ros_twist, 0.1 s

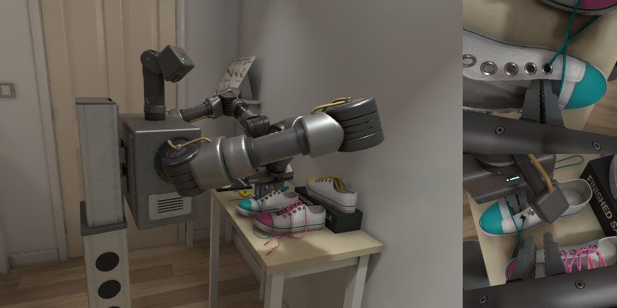R 435 -104 136, 35 52 -78, 93 -31 21, 12. L 446 -1 55, 1 -3 -100, -99 15 -1, 3. Base. Camera -154 -898 507, 45 86 -25, 89 -46 4

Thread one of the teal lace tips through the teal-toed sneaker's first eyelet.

right_twist: {linear: {x: 0.000, y: 0.000, z: 0.000}, angular: {x: 0.00, y: 0.00, z: 0.00}}
right_gripper: {position: 0.012}
left_twist: {linear: {x: 0.002, y: 0.001, z: -0.004}, angular: {x: 0.01, y: 0.06, z: 0.02}}
left_gripper: {position: 0.006}
cmd_vel: {linear: {x: 0.000, y: 0.000}, angular: {z: 0.00}}
